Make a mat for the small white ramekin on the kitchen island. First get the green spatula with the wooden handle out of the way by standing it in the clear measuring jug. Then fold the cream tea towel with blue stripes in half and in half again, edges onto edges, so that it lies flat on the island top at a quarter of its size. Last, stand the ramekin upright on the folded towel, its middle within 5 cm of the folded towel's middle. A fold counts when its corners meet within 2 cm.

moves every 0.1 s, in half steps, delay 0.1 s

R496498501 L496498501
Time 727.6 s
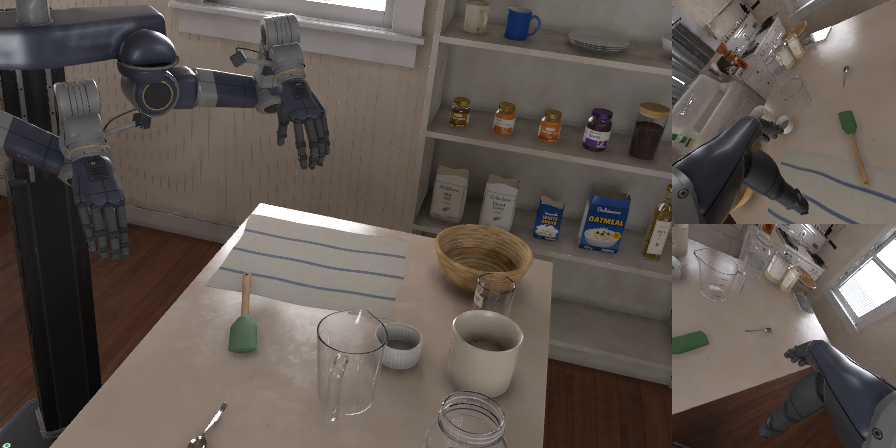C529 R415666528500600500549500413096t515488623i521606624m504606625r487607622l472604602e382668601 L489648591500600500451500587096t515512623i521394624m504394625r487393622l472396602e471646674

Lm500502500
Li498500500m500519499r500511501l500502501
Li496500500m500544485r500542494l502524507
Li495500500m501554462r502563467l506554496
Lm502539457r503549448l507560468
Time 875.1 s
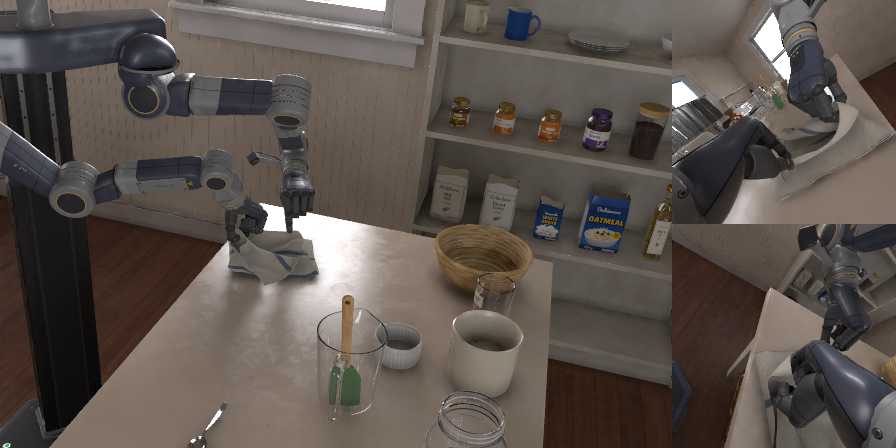C529 R460719619495600493556509582000t518538606i519551608m506545562r490543556l478542551e376681598 L488715633506586450490550586000t515459626i516446626m506455563r490457556l478458551e483635627

R505498502 L510488509484480497500e502486550
R507498502 L514492510480476496500e501494552
R507498502 L514498510482480496500e500504549
R504498501 L510504509489486498500
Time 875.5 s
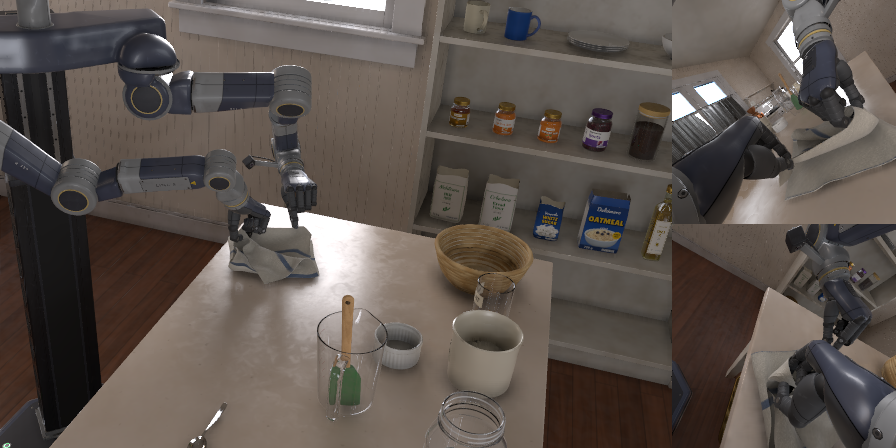C529 R462719620495600493556509582000t518538606i519551608m506545562r490543556l478542551e377679597 L491712634516579441479561576000t515458625i516445626m506455563r490457556l478458551e483633636

R502500499 L504504505495492498500
hold
hold
hold
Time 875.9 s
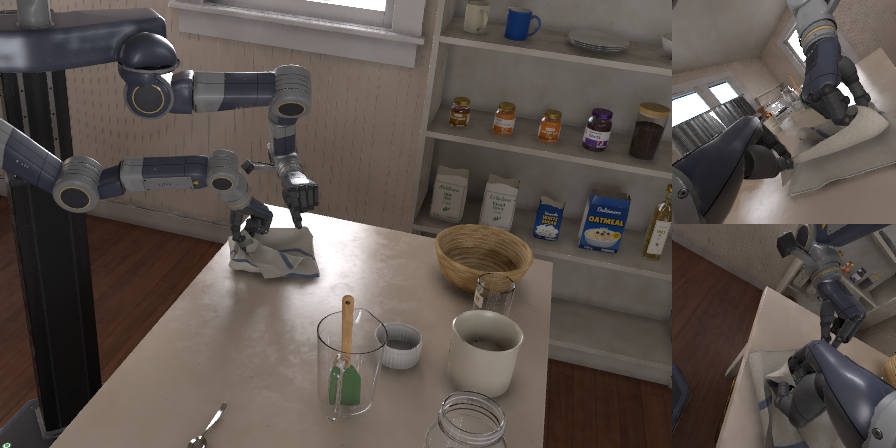C529 R463719620495600493556509582000t518539606i519551608m506545562r490543556l478542551e378678597 L493713635520577439476564573000t515458625i516445626m506455563r490457556l478458551e483634640

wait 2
L498500501
R494500502 L498504501501500502500
R494502500 L496508501503502501500
R494504500 L494510500504502501500
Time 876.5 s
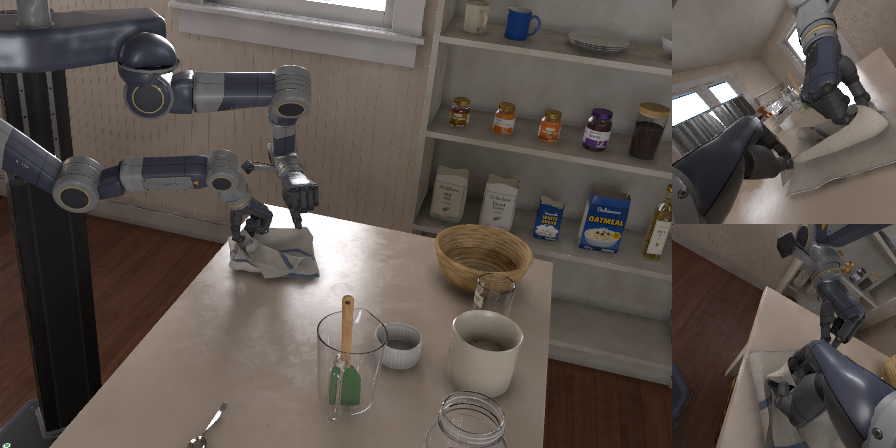C529 R463719620495600493556509582000t518539606i519551608m506545562r490543556l478542551e378678597 L493714635520577439476564573000t515458625i516445626m506455563r490457556l478458551e483634640

R496504499 L489512499507502502500
R494504500 L487512500509504501500
R494504500 L485510499510504503500i511546469
R494504502 L482510498510504503500
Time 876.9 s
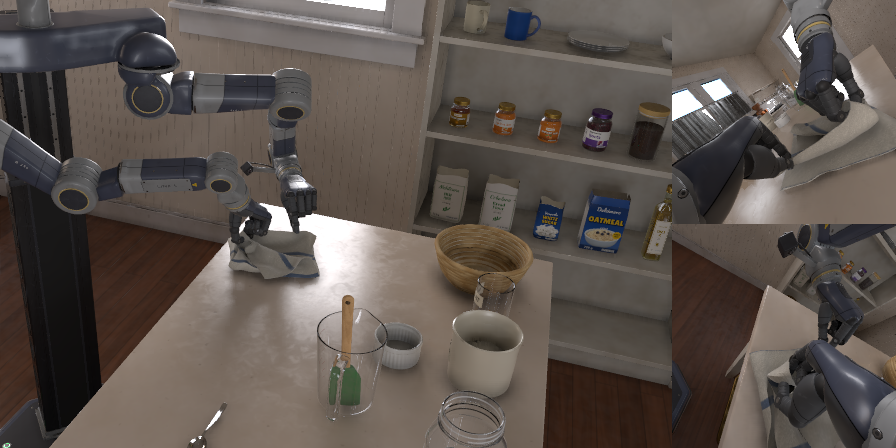C529 R462720620495600493556509582000t518538606i519551608m506545562r490543556l478542551e377679597 L491717635518580443477560577000t515458625i516445626m506455563r490457556l478458551e483635638

R494504502 L486510496511504502500
L490508497511506502500
R496502501 L495504498510504503500
L496502499507502502500e500492494
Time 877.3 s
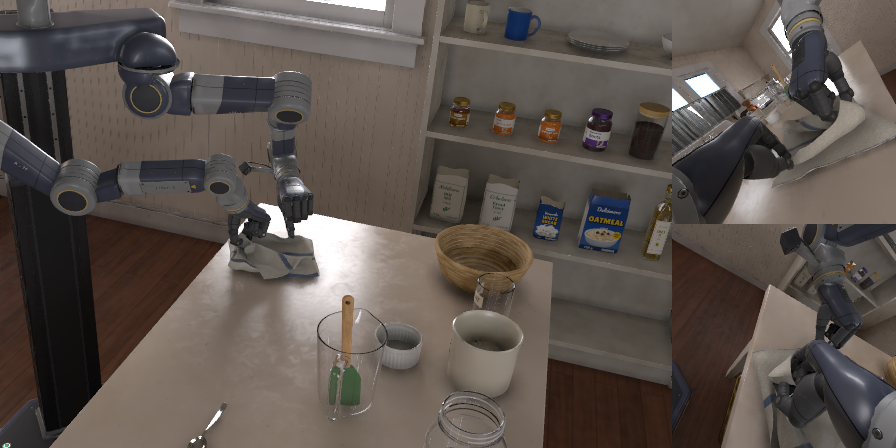C529 R462721620495600493556509582000t518538606i519551608m506545562r490543556l478542551e377680597 L489719635514585449478553582000t515458625i516445626m506455563r490457556l478458551e484635633

hold
hold
L498500501
R497498499
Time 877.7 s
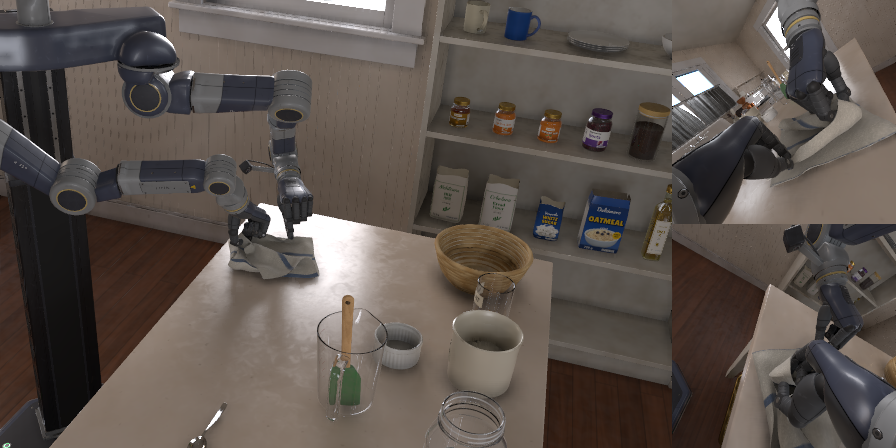C529 R462722620495600493556509582000t518538606i519551608m506545562r490543556l478542551e377679597 L488720635512587452479550584000t515458625i516445626m506455563r490457556l478458551e483634633

hold
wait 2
Lt506460477i509542474m500500501r500500501
L496496501t503482491i504520490m500502503r500501504l500500502
Lt501510499i500492499m500500506r500502508l501503505
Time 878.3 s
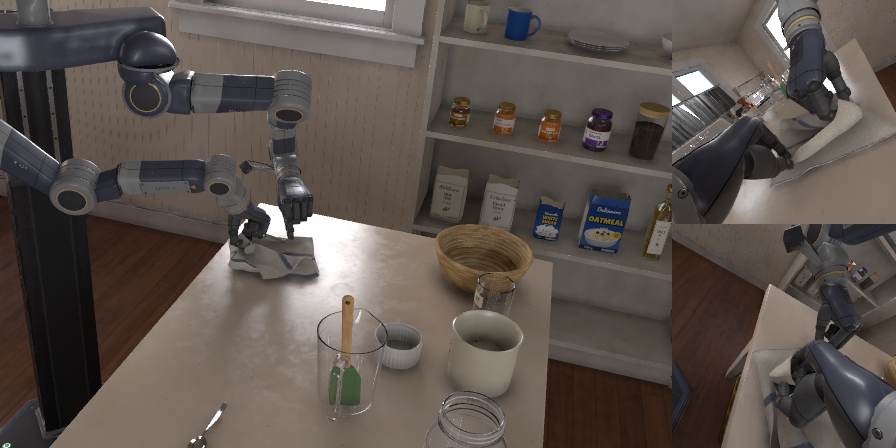C529 R462722620495600493556509582000t518538606i519551608m506545562r490543556l478542551e377679597 L488720634512587452479550584000t515458625i516446626m506455563r490457556l478458551e483634633

L498496501t500519499i498479500m500501509r500501506l501503507
L499498503t500522499i498479499m500500507r500501503
L498498507503502501500t500514500i499488500m500500505r500500502l500500503
L496494514t500504500i500498500r500500502
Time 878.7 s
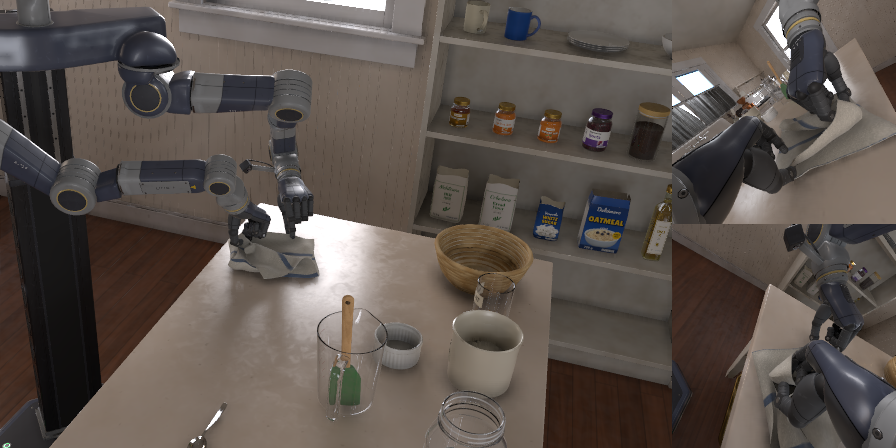C529 R462722620495600493556509582000t518538606i519551608m506545562r490543556l478542551e377679597 L489719635512587452479550584017t515475624i515429626m506457572r490459563l479461558e483634633

L498486518504504501500
L501476516511508502500r500501501
L503466508516512505500i500501500r500501501
L504456494522514507500e490452446
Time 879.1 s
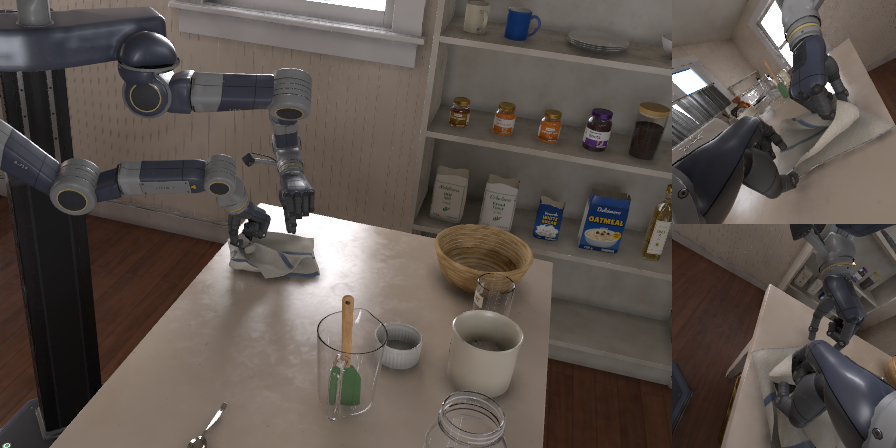C529 R462722620495600493556509582000t518538606i519551608m506545562r490543556l478542551e377679597 L489717638509589456481545587023t515479624i515427626m506456574r490459565l478461559e483632631

L507450483526516508500e483444432
L505452473528518507500
L501460466528518507500e470470413
L495478455527518510500e464486407
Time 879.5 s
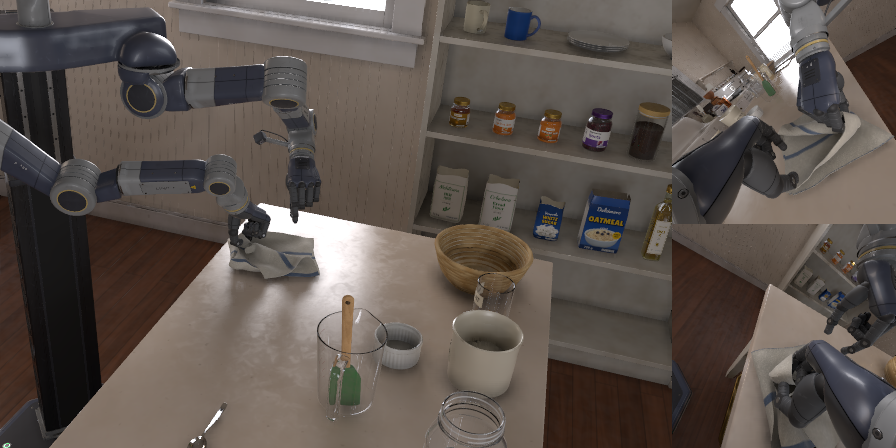C529 R462722619495600493556509582000t518538606i519551608m506545562r490543556l478542551e377679597 L490707635499596473490527596022t515479624i515427626m506456574r490460566l478461559e480621616

L489492444527518510500e458492409
L487500439528518507500e450492411
L485504438528518507500e444492416
R496500501 L484504436526518508500
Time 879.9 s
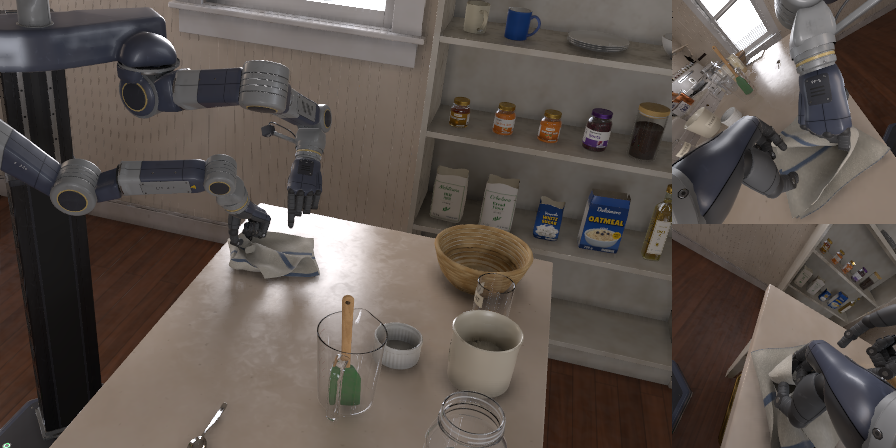C529 R462722620495600493556509582000t518538606i519551608m506545562r490543556l478542551e377679597 L489705624490599495503505600022t515479624i515427626m506456574r490460566l478461559e470618595

L484504436526518508500
L485504438526518508500
L485504438527518510500
L485506438529518509500e439510451
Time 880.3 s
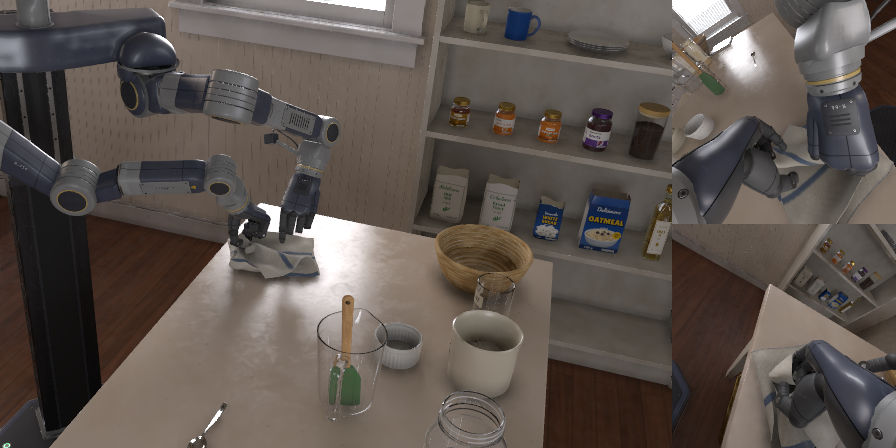C529 R462722620495600493556509582000t518538606i519551608m506545562r490543556l478542551e377679597 L486706611484597517517485597022t515479624i515427626m506456574r490460566l478461559e456619579

L484506436528518507500
L483504438525518506500
L486504446522516507500
L489504462516510505500
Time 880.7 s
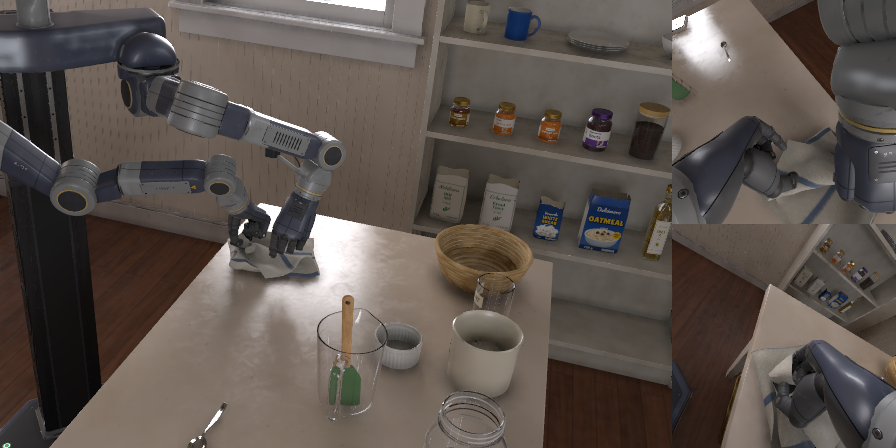C529 R462722620495600493556509582000t518538606i519551608m506545562r490543556l478542551e377679597 L483707597482590540532467589022t515479624i515427626m506456574r490460566l478461559e443622569

L492502477510506503500
L497500491503504501500
L497498499
L496498501500500500500
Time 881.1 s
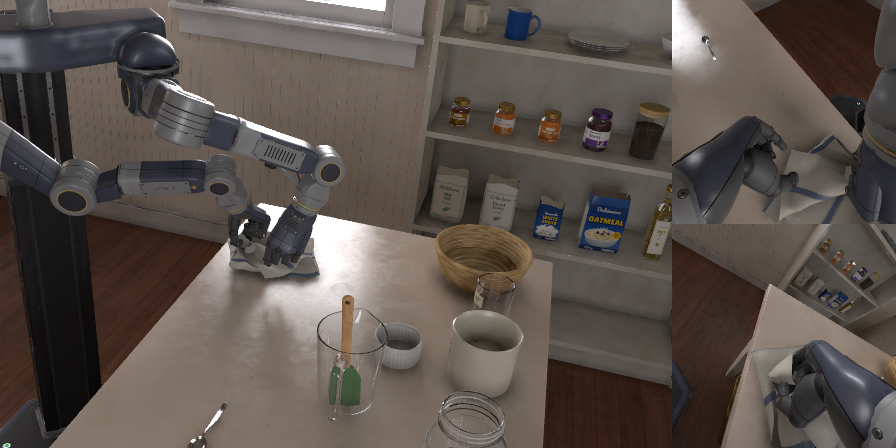C529 R462722620495600493556509582000t518538606i519551608m506545562r490543556l478542551e377679597 L482708591482585549539460583022t515479624i515427626m506456574r490460566l478461559e439625566

hold
Lt500503500i500497500
L497502503496498501500
L496508506491498503500
L491516510480496505500
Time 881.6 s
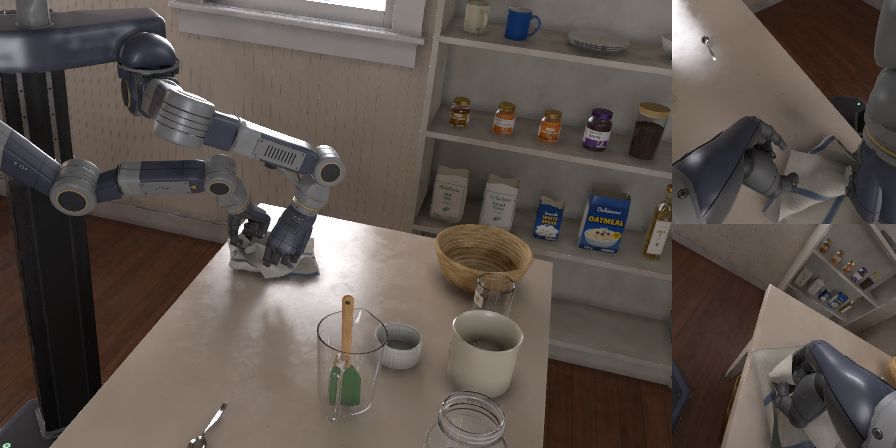C529 R462722620495600493556509582000t518538606i519551608m506545562r490543556l478542551e377679597 L482708591481586548538461584025t515481624i515425626m506456574r490460566l478461559e440625566

L489522512475492507500
L488526515472492510500e550502527
L487530513472494510500e553506530
L491528510480496505500
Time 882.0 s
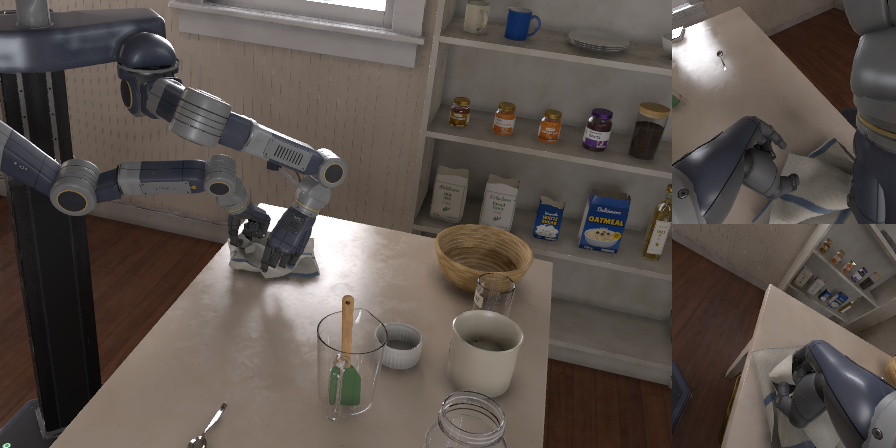C529 R462722620495600493556509582000t518538606i519551608m506545562r490543556l478542551e377680597 L480713593474591531536479591027t515482624i515424626m506456574r490460566l478461559e447625571

L493526504490498501500
L496522501
L498520501
L498514501
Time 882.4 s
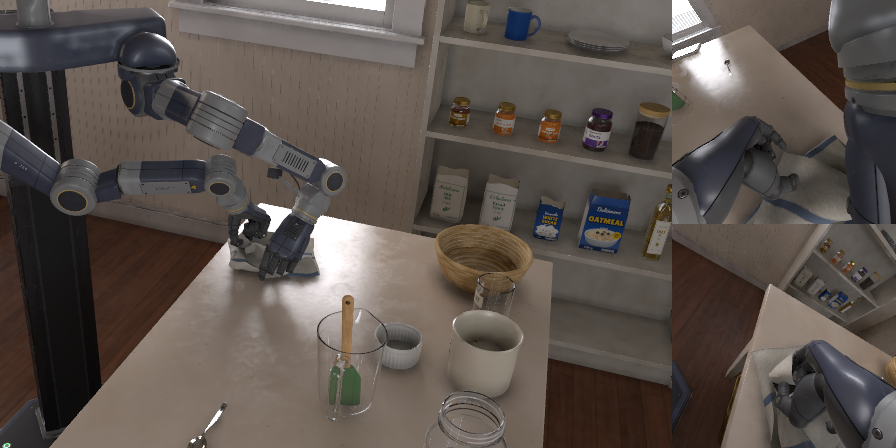C529 R462722620495600493556509582000t518538606i519551608m506545562r490543556l478542551e377679597 L479720594472593522535489593027t515482624i515424626m506456574r490460566l478461559e453628574

L498508501
hold
hold
hold
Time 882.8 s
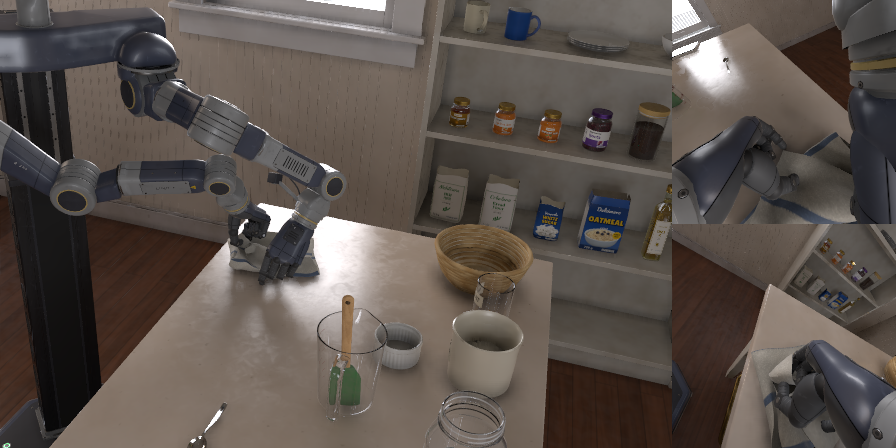C529 R462722620495600493556509582000t518538606i519551608m506545562r490543556l478542551e377679597 L479722594472593522535489593027t515482624i515424626m506456574r490460566l478461559e453630574

hold
L497498503t500494500i500505500
L498498507
L501498508t500494500i500506500
L500498506t500495500i500506500
L500498506t500496500i500506500
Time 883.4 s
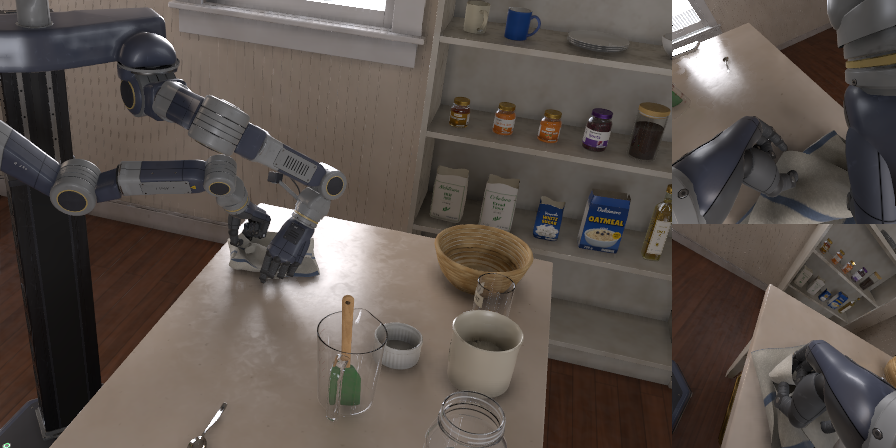C529 R462722620495600493556509582000t518538606i519551608m506545562r490543556l478542551e377679597 L479722595472593522535489593019t515476624i515429626m506456574r490460566l478461559e454630574

L498498507498498501500t500496500i500506500
L498496507494496502500t500496500i500506500
L501496508491496503500t500495500i500506500
L503496509487496505500t500495500i501507500
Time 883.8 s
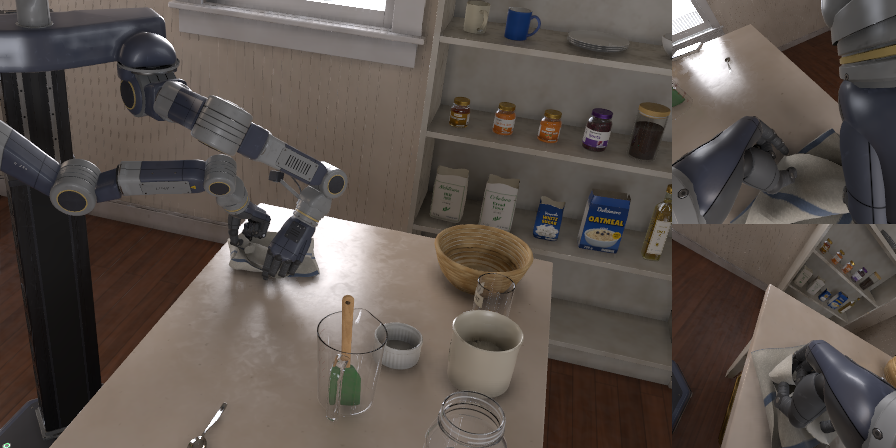C529 R462722620495600493556509582000t518538606i519551608m506545562r490543556l478542551e377679597 L479722596471594520533491594010t515471625i515436626m506456574r490460566l478461559e455630575

L501496510485494505500t500495500i501507500
L501496510483494506500t500495500i501507500
L501496510481492507500t500495500i501507499
L499496511479492507500t500495500i501508499e536502538
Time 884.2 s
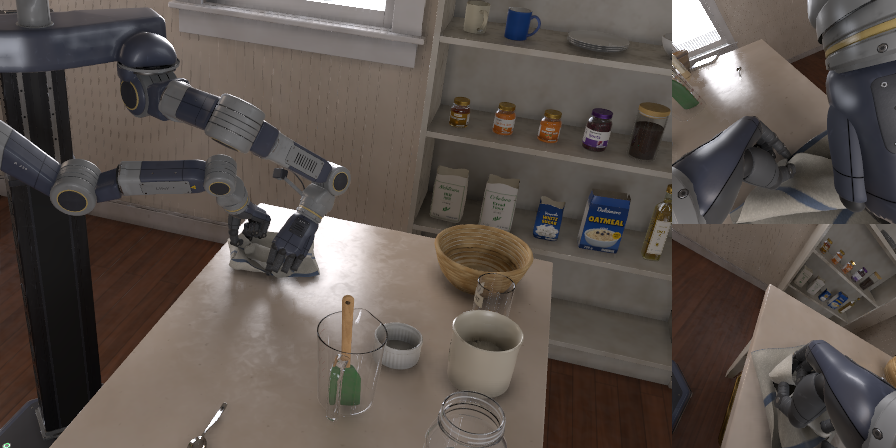C529 R462722620495600493556509582000t518538606i519551608m506545562r490543556l478542551e377679597 L480721597467594508530503595000t515466625i516444626m506456574r490460566l478461559e461631580

L499498511479492507500t500494499i501506498
L501498510483494506500t500493499i501506498
L501498508485494505500t500496499i500503499
L499498504488496502500t502479493i503519492m500500498r500500499l500500499
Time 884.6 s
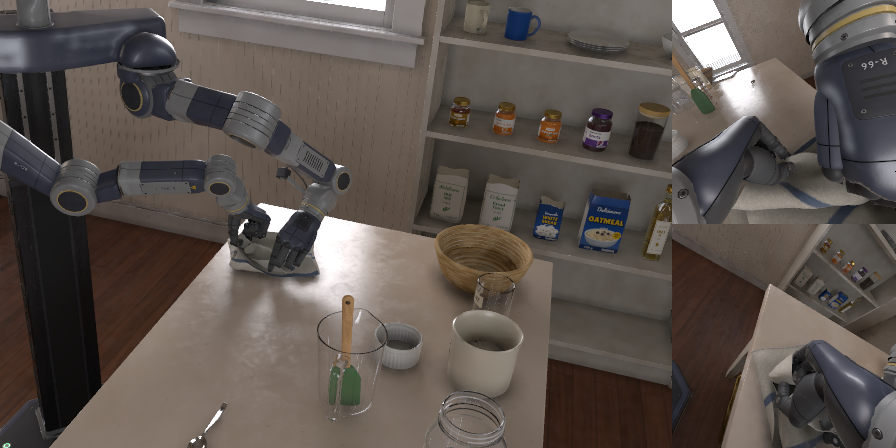C529 R462722620495600493556509582000t518538606i519551608m506545562r490543556l478542551e377680597 L481721599462592492523518595000t515464625i517449626m506456574r490460566l478461559e468632588

L496500501494498500500t504464483i507533481m500500497r500500497l501500497
Lt506454473i509542470m500500497
Lt506455474m500500497r500500497l501499497
Li510542471m500500497r500500497
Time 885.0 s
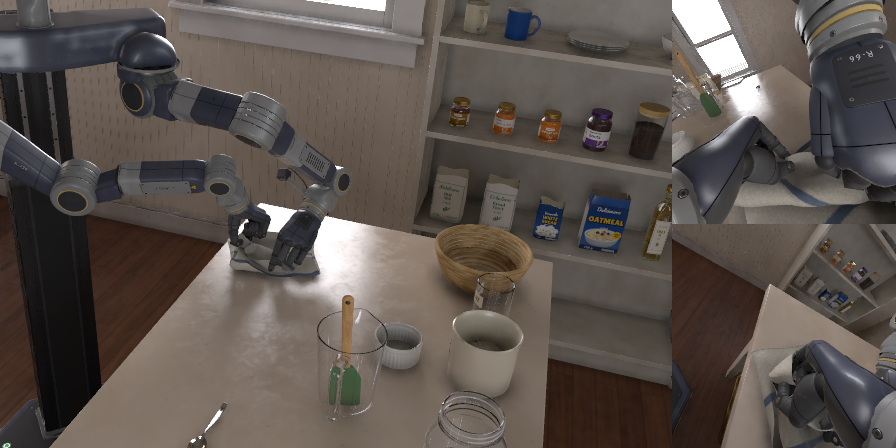C529 R462722620495600493556509582000t518538606i519551608m506545562r490543556l478542551e377680597 L481721599461591485521524595000t515462625i517449626m506456572r490460563l479461557e470633591

Lm500500497r500500497l500500498
Lm500500497r500500497l500500498
Lm500500497l500500498
L498496501m500500497r500499497l500499498
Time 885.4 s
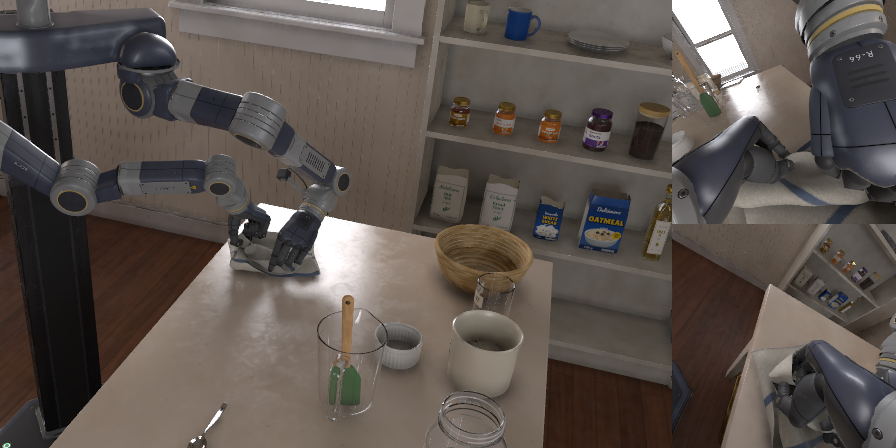C529 R462722620495600493556509582000t518538606i519551608m506545562r490543556l478542551e377680597 L481721599461591486521524595000t515460625i517448626m506456568r490460560l479460554e470633591

L498490501m500500497l500499498
L497482503m500500497
L498470507499500496500m500499498r499499499l500499499
L501458510496500495500
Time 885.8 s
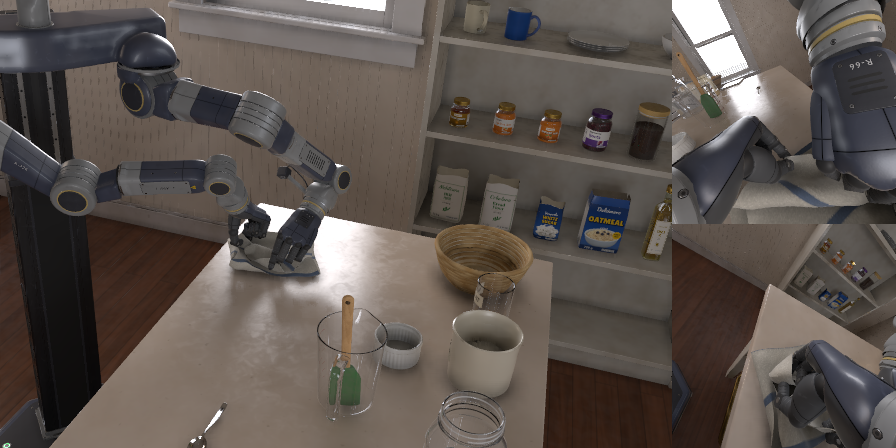C529 R462722620495600493556509582000t518538606i519551608m506545562r490543556l478542551e377680597 L481719599461591486521524595000t515460625i517448626m506456564r491459557l479459552e470632590

L508452525494500496500r499498499e508470516
L517452538494500496500
L520458546494500496500
L519464544494500496500
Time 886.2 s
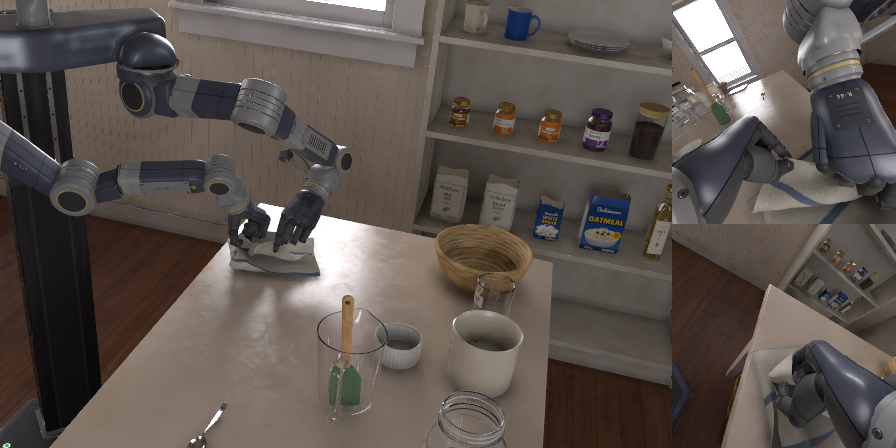C529 R462722620495600493556509582000t518538606i519551608m506545562r490543556l478542551e377679597 L484709604465592482522527594000t515460625i517448626m506455563r490458556l478458551e471626593

L515472533495500498500e518488534
L507482521497500499500e514486529
L501492510e508492518
Le501498504
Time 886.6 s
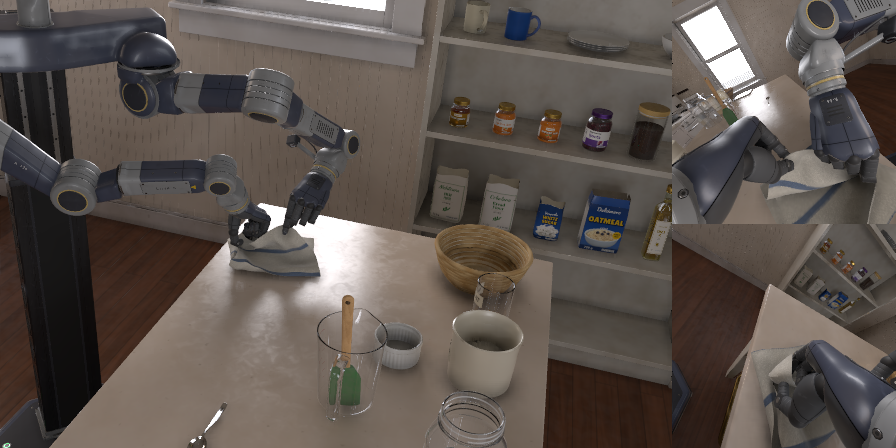C529 R462722620495600493556509582000t518538606i519551608m506545562r490543556l478542551e377679597 L487703612467592479523530593000t515460625i517448626m506455563r490457556l478458551e474623600

hold
Li510543470
hold
hold
R496498501497496499500 L499498504498500501500
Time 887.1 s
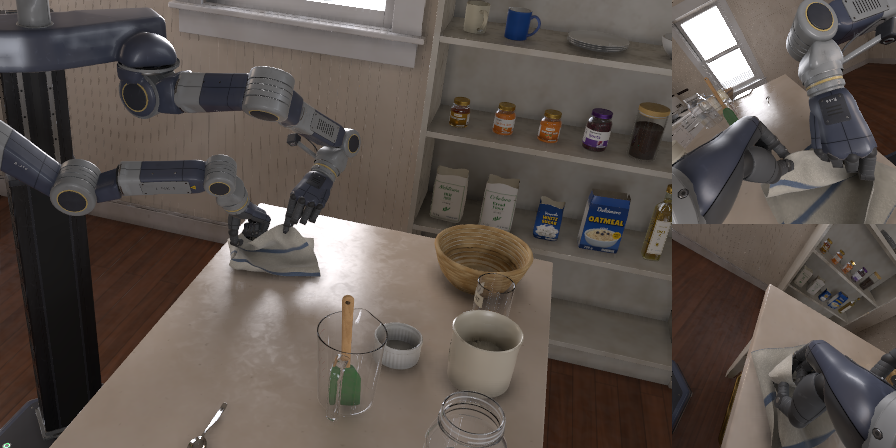C529 R462722620495600493556509582000t518538606i519551608m506545562r490543556l478542551e377679597 L488703612467592479523529593000t515460625i517448626m506455563r490457556l478458551e474622600

R496496501496492495500 L501500508497500499500
R497496503493484492500 L504504518496500499500
R496496506488478489500 L509506526496498499500
R494494508485476488500 L514510535493498498500
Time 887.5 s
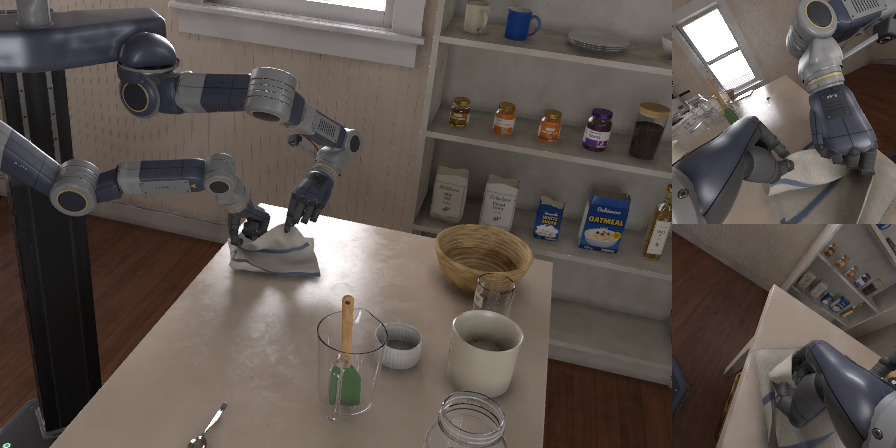C529 R462722620499599489550510586000t518538606i519551608m506545562r490543556l478542551e377680597 L488704614467592477523531592000t515460625i517448626m506455563r490457556l478458551e475624602

R495496510485476488500 L517514543493500498500
R495496510486478490500 L520518546493502498500
R492496509487482492500 L521522548494502496500e520524559
R492496509488488496500 L519522542494500496500e519522561
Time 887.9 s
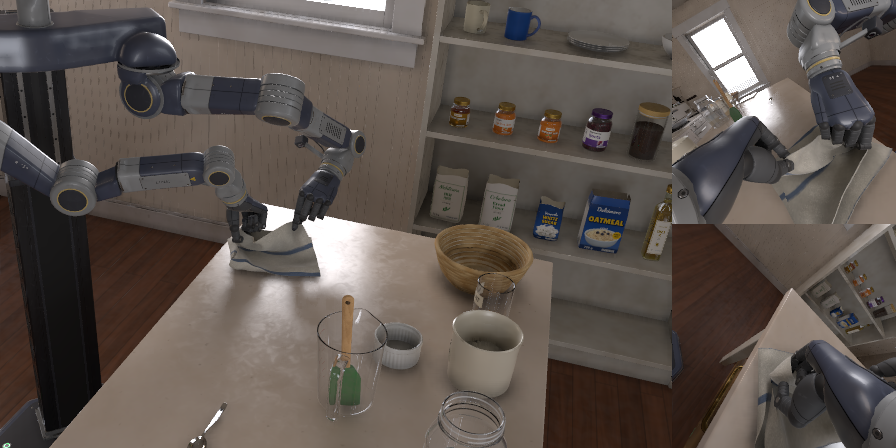C529 R462721621510597479536516592000t518539606i519551608m506545562r490543556l478542551e376680598 L493707623468591473523536591000t515460625i517448626m506455563r490457556l478458551e480630612

R492498509491492499500 L517520537492500496500e513520557
R494498508492496501500 L513520531493502498500e511520556
R494500508492498503500 L514520527495500498500e508524548
R496498506494498502500 L509514520495500498500e504518537
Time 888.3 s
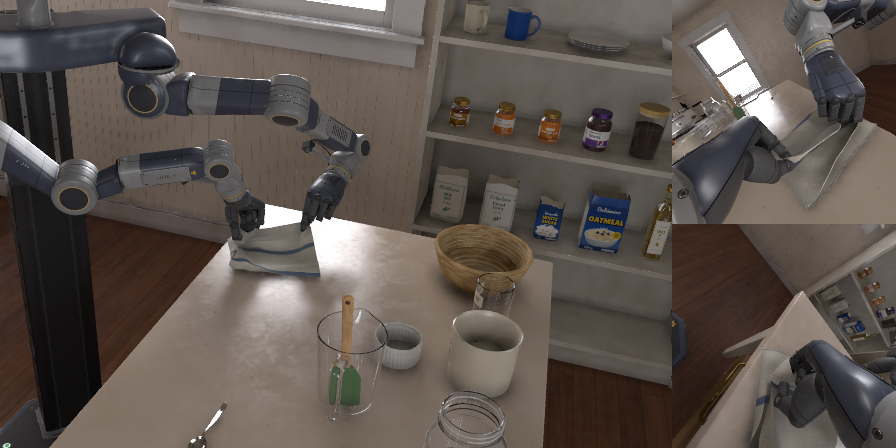C529 R461720623513595472529523593000t518539606i519551608m506545562r490543556l478542551e376680599 L497712631469590468525540588000t515460625i517448626m506455563r490457556l478458551e483634624

R495500504 L505508513e503514527
Le503508514
hold
R496498499 L498496501
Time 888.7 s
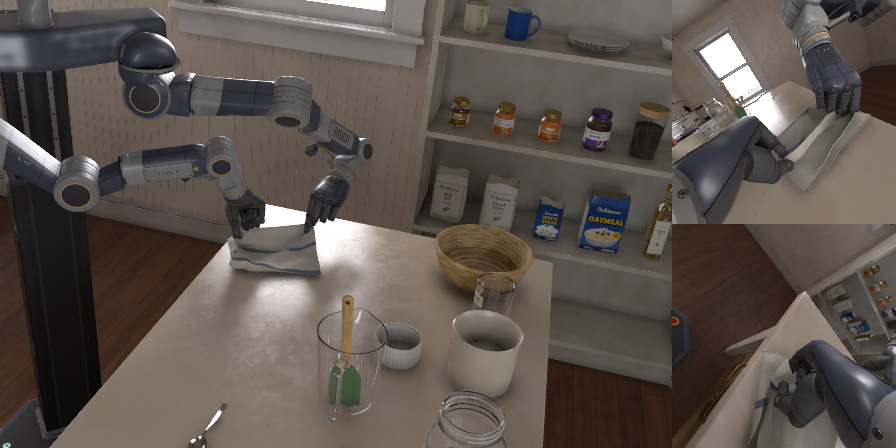C529 R461720624513595470528525592000t518539606i519551608m506545562r490543556l478542551e376679600 L499715634470589466525542587000t515460625i517448626m506455563r490457556l478458551e483637630

hold
hold
Rt501515491i503487489m500500502r500499502l501499501 L499500503
R496498499t500499498i500505497m500500504r501496504l501497503 L499504504
Rt498484501i497520500m500497508r500498508l501498507 L498510507504502499500
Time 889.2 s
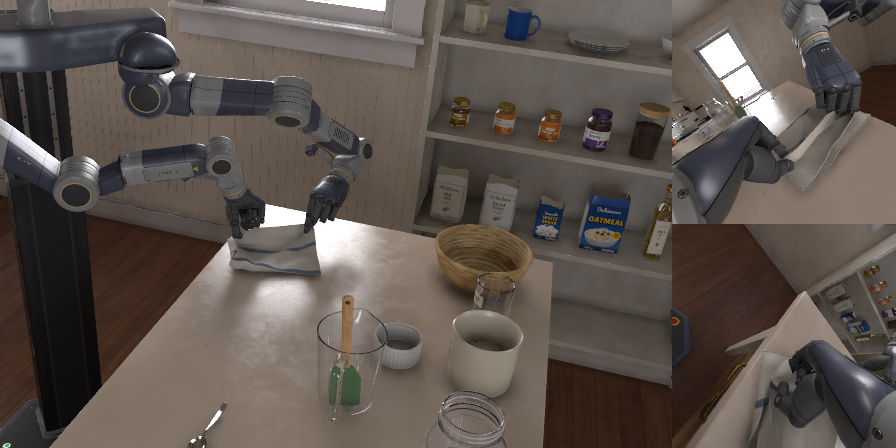C529 R461720624513595470528525592000t518539606i519551608m506545563r490543556l478542551e376679600 L499715634470589466525542587000t515460625i517448626m506455563r490457556l478458551e483637630

Rt499479501i497523500m500499506r500499505l500499504 L497514510
R497498503502498499500t499483501r500500503l500500502 L494516508503504497500
R498498507506498498500i499507500m500501505r500500502l500500502 L496516506503504497500
R498498511512496498500t500499500i500501500m500500504r500500502 L497512503504502499500
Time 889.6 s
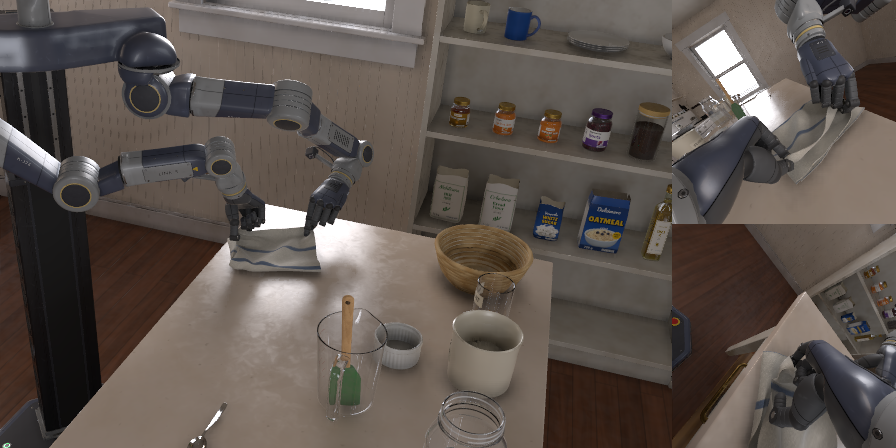C529 R461720624513595471528525593023t517520607i516574607m506543570r490540563l478539557e376679600 L499718636471590469527539588000t515460625i517448626m506455563r490457556l478458551e483639630

R497500516517492500500r500500502 L497510503
R497500522519492500500l500500501 L496506501502500499500
R496500527521492499500r500500501 L496504501
R496504531521490499500
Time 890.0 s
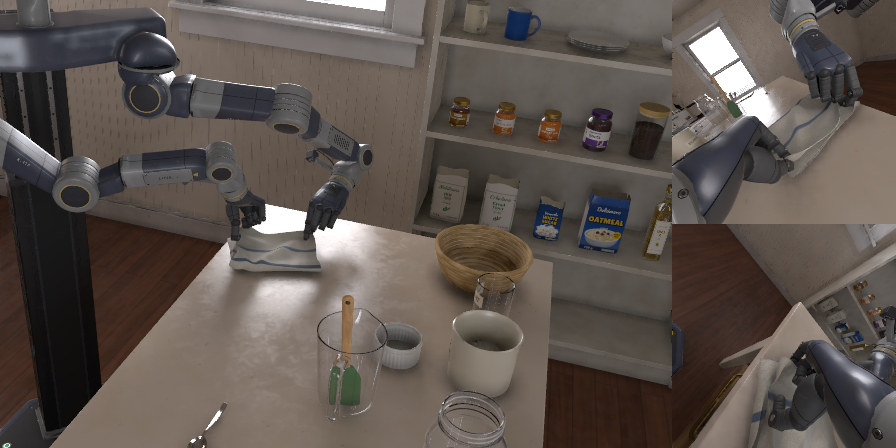C529 R461720628514597483524514596025t517519607i516575607m506543574r490540565l478539559e376679600 L499721636471591471528537588000t515460625i517448626m506455563r490457556l478458551e483641630

R497506535521490499500
R496506537521492499500
R497506539517494500500l501500500
R496504544511496501500
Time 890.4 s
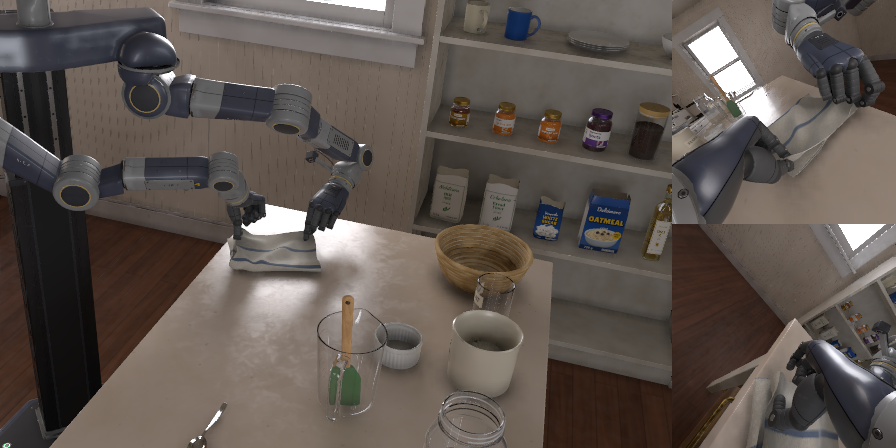C529 R461722636515599500517498599025t517519607i516575607m506543574r490540566l478539559e377678600 L499721636471591471528537588000t515460625i517448626m506455563r490457556l478458551e483641630

R497500546506498498500 Li510543470
R489482536504506499500
R484460520503514501500
R478448503501518504500e481518519
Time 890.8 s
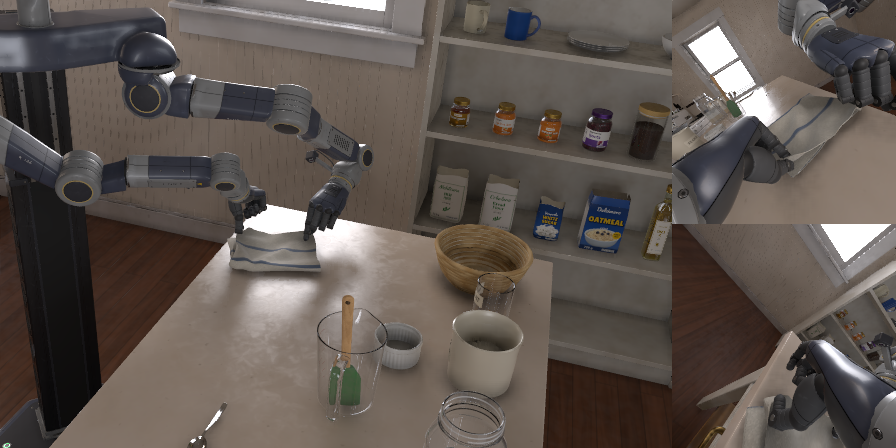C529 R460721645515599505517492598025t517519607i516575607m506543574r490540566l479539559e376678603 L499721636471591471528537588000t515460625i517448626m506455563r490457556l478458551e483641630

R476442491501518504500
R482454489501514504500
R489472491501510502500
R492486496
